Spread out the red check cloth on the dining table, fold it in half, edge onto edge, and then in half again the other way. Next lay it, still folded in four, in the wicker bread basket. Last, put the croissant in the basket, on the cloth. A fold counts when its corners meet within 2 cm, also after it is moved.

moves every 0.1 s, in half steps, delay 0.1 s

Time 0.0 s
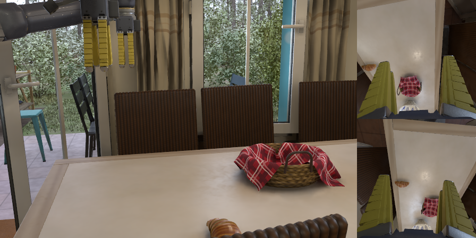C513 R458517447500600500488500599110e463468361 L460522537500600500488500599111e419471613

hold
R505506503 L504504501
R514514507501500498497 L512512501501500498497
R530528516502500494500 L526528501501500496500
R546544524503500492497 L542542499500500493495
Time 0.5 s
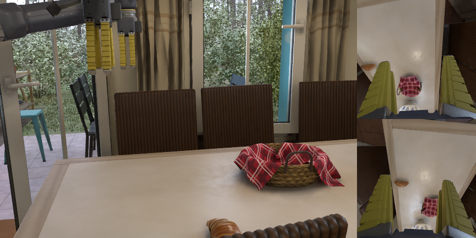C513 R461519448502600501488499599107e464470362 L462525537501600500488500599108e420472613

R560560533504500491500 L555556501501500491500
R572572539503500488497 L567566501502500489496
R577576543505500486500 L571570502502500487500
R581578545505500486496 L572572500502500487497
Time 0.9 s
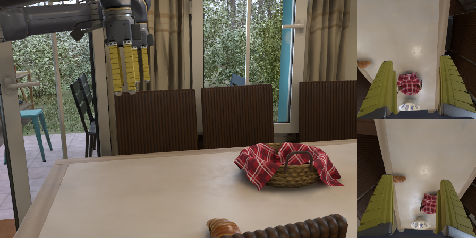C513 R475533456509600503487498599101e468477368 L475538538508600501488500599101e424479610

R582578543506500484500 L572572500502500487500
R582578543506500484497e514560533 L572574500502500487497
R580578542506500484500 L573574503502500487500
R581580545506500484497 L574574501500500486496
